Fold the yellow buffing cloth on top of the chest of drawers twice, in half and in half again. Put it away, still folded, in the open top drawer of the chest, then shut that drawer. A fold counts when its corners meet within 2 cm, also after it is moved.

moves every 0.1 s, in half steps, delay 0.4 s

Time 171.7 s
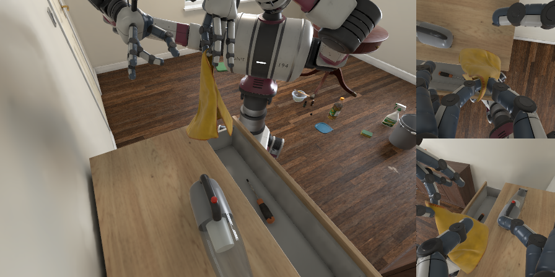C546 R470556379571547448441500419037t500472645i523602630m500527646r477601630e416568477 L497558392473595484450500587000t500509646i523422645m500495647r477417644e580540383

hold
hold
R498498502
R486490511 L500494500500496506500
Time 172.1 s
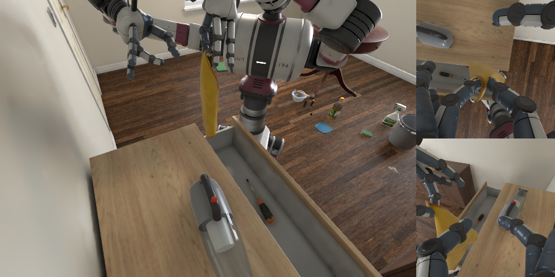C546 R470556379571547448441500419036t500472645i523603629m500526647r477603629e416568477 L497558392473595484450500587000t500509646i523422645m500495647r477417644e580540383

R469482523 L502488500501490512500e524486499
R457480532498502500500 L502484500501484518500e538478500
R450484538 L502484496505478522500e538486494
R454506536498502496500 L502486488515470521500
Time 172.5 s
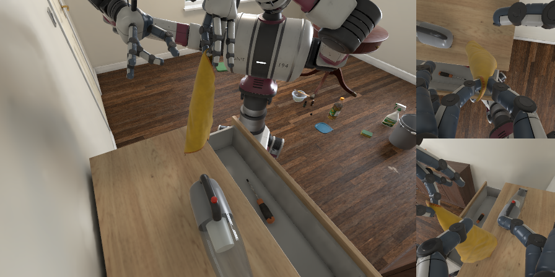C546 R470556379571547448441500419036t500472645i523603629m500526647r477603629e416568477 L497558392473595484450500587000t500509646i523422645m500495647r477417644e580540383

R461530528496504494500 L501490480525464517500
R469548521496504494500 L501494478529460515500
R473554519496504494500 L501496480531460515500t500470481
R477556519494506494500 L503496478529462515500
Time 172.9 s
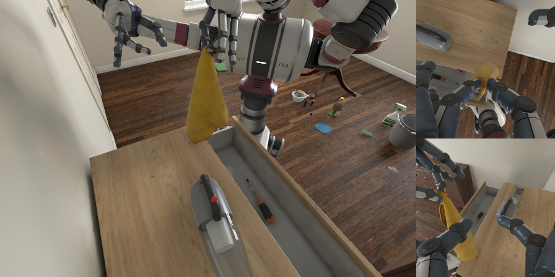C546 R461552386571546447440500420036t500472645i523603629m500526647r477603629e415569482 L497555392462591482439490579000t500509646i523422645m500495648r477417644e586537382

R477556519494506494500 L501496478529462515500
R477556519494504494500 L501496478531460515500
R477556519494504494500 L501496478531460515500
R481554517496506494500 L501496478529462515500
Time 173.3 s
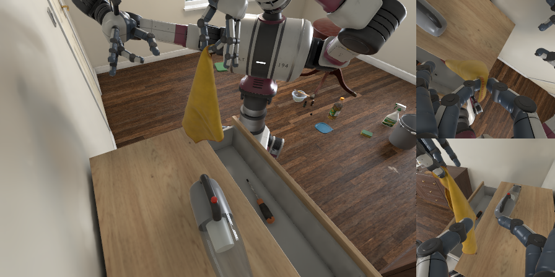C546 R454562391571541443437500422036t500472645i523603629m500526647r477603629e414577492 L497554387456589490422467553000t500509646i523422645m500494648r477417644e591539379

R483552517496506494500 L501498482529462513500
R489548516494504494500 L501498482532462509500
R498546512494504494500 L499498482536464504500
R504542510494504496500 L497496482538466500500
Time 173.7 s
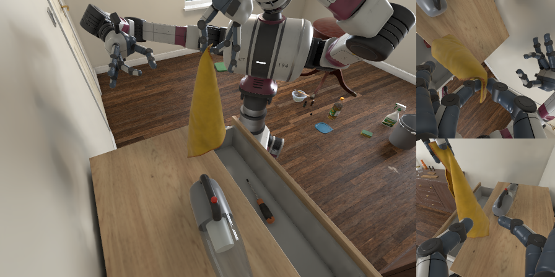C546 R449575395570534438434500425036t500472645i523603629m500526647r477603629e416585505 L497552382447585497416448516000t500509646i523422645m500494648r477417644e596543375

R508542510496504496500 L495498484538468498500
R512540508496504496500 L495498484538468496500
R514538507494504494500 L497498484538466496500
R514536507494504494500 L497498486540466496500
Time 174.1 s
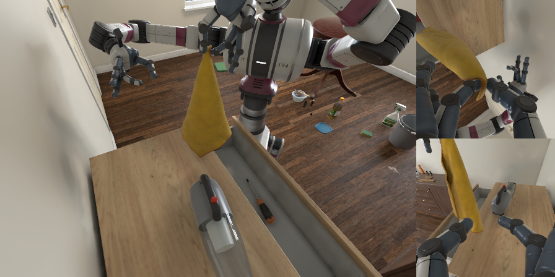C546 R448584398570529434432500427036t500472645i523603629m500526647r477603629e417589511 L497552379444583502418445483000t500509646i523422645m500494648r477417644e598544374

R514536509496504496500 L495500486540468496500
R514538509496506496500 L495500484538468496500
R514538507494506494500 L497498484538468496500
R514538509494504494500 L497498486538468498500
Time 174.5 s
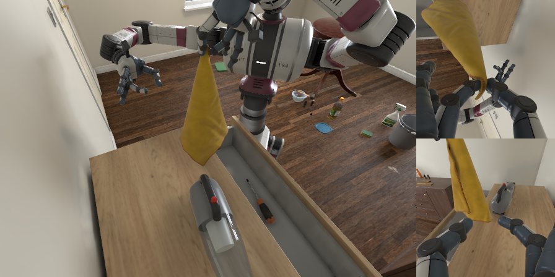C546 R450592399569523431429499429036t500472645i523603629m500526647r477603629e419592517 L496551376445582512425457449000t500509646i523422645m500494648r477417644e596545374

R514536509496504496500 L497498486538468498500
R512532506496504496500 L497500486532472497500
R510524504 L498500490526478497500
R504514502e502498506 L498500494514488499500
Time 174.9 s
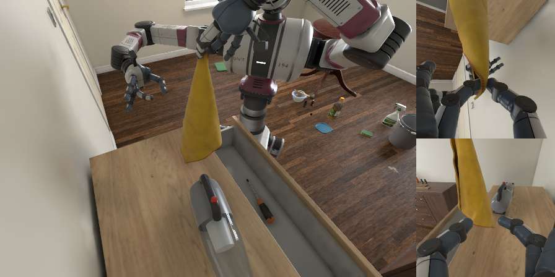C546 R453600401567518428427500432036t500472645i523603629m500526647r477603629e422594521 L495551373443579523440479423000t500509646i523422645m500494648r477417644e594546373

R502504500500500500500e500494504
R500500500e500498502 L500500500500500500500
Re500500502
hold
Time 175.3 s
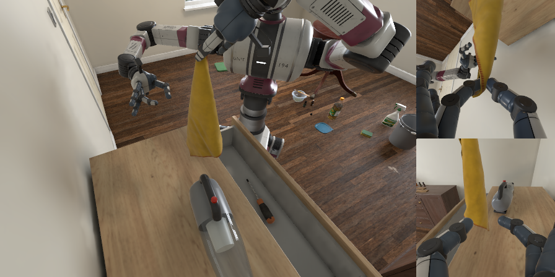C546 R456606402565514426425500434036t500472645i523603629m500526647r477603629e423596524 L494551370440574529455499411000t500509646i523422645m500494648r477417644e595548372

L500498502500500500500
hold
hold
hold
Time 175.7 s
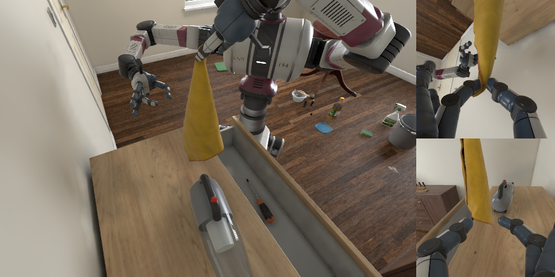C546 R456606402565514426425500434036t500472645i523603629m500526647r477603629e423596525 L494551370440574529456500410000t500509646i523422645m500494648r477417644e595548372

hold
hold
hold
hold
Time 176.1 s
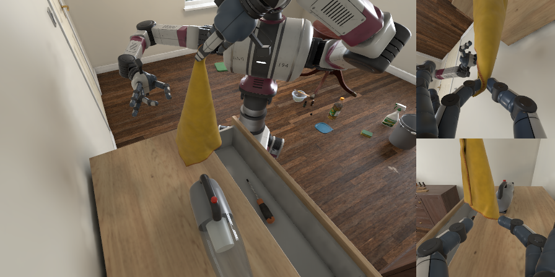C546 R456606402566514426425500434036t500472645i523603629m500526647r477603629e423596525 L494551370440574529456500410000t500509646i523422645m500494648r477417644e595548372

hold
hold
hold
hold
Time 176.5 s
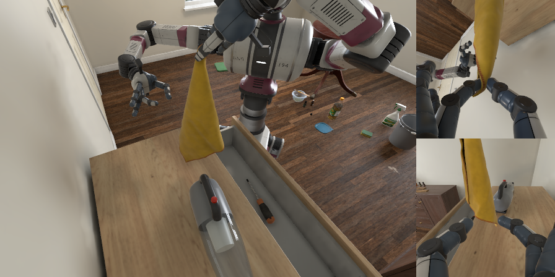C546 R456606402566514426425500434036t500472645i523603629m500526647r477603629e423596524 L494551370440574529456500410000t500509646i523422645m500494648r477417644e595548372

hold
hold
hold
hold
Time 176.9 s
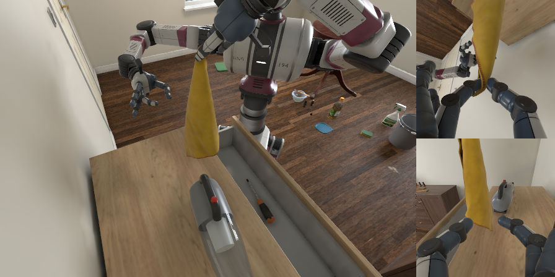C546 R456606402566514426425500434036t500472645i523603629m500526647r477603629e423596524 L494551370440574529456500410000t500509646i523422645m500494648r477417644e595548372

hold
hold
hold
hold
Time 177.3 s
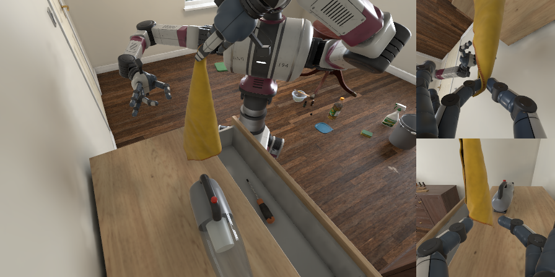C546 R456606402566514426425500434036t500472645i523603629m500526647r477603629e423596525 L494551370440574529456500410000t500509646i523422645m500494648r477417644e595548372

hold
hold
hold
hold
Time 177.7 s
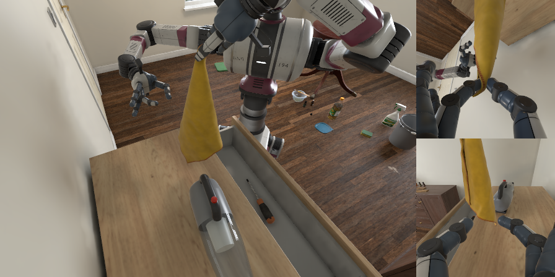C546 R456606402566514426425500434036t500472645i523603629m500526647r477603629e423596525 L494551370440574529456500410000t500509646i523422645m500494648r477417644e595548372

hold
hold
hold
hold
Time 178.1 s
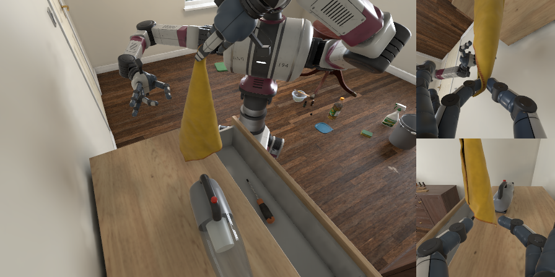C546 R456606402566514426425500434036t500472645i523603629m500526647r477603629e423596525 L494551370440574529456500410000t500509646i523422645m500494648r477417644e595548372

hold
hold
hold
hold
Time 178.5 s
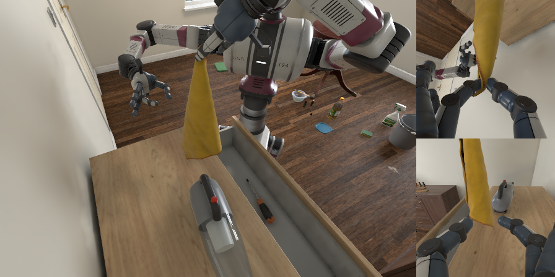C546 R456606402566514426425500434036t500472645i523603629m500526647r477603629e423596525 L494551370440574529456500410000t500509646i523422645m500494648r477417644e595548372

hold
hold
hold
hold
